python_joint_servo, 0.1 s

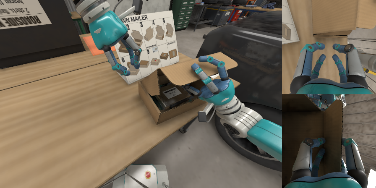R joints -2 26 -30 90 -7 55 60, 384 -148 1005, 48 68 55, 8 -66 74, 31, tips 0 -22 123, 22 0 123, 0 23 123, -25 0 124. L joints 77 42 -84 106 -92 53 -30, 401 33 996, -2 -42 -91, -31 -86 40, 31, tips 0 22 123, 23 0 123, 0 -22 123, -23 0 123. Torso joints 556. Base. Head 0 48. Camera 155 0 1148, 67 0 -74, 0 -100 0
right.servo_j([-0.036, 0.449, -0.516, 1.568, -0.120, 0.961, 1.055])
right.gripper.move(0.031)
right.move_thumb(0.000, -0.022, 0.123)
right.move_index(0.022, 0.000, 0.123)
right.move_middle(0.000, 0.023, 0.123)
right.move_ring(-0.025, 0.000, 0.124)
left.servo_j([1.352, 0.725, -1.466, 1.852, -1.607, 0.919, -0.526])
left.gripper.move(0.031)
left.move_thumb(0.000, 0.022, 0.123)
left.move_index(0.023, 0.000, 0.123)
left.move_middle(0.000, -0.022, 0.123)
left.move_ring(-0.023, 0.000, 0.123)
torso.move(0.556)
base.move(0.000, 0.000, 0.000)
head.move(-0.001, 0.838)

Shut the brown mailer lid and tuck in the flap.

right.servo_j([-0.013, 0.422, -0.514, 1.506, -0.119, 1.048, 1.031])
right.gripper.move(0.030)
right.move_index(0.022, 0.000, 0.122)
right.move_middle(0.000, 0.021, 0.123)
right.move_ring(-0.018, 0.000, 0.122)
left.servo_j([1.352, 0.725, -1.466, 1.853, -1.608, 0.918, -0.524])
left.move_thumb(0.000, 0.023, 0.123)
left.move_index(0.024, 0.000, 0.123)
left.move_middle(0.000, -0.023, 0.123)
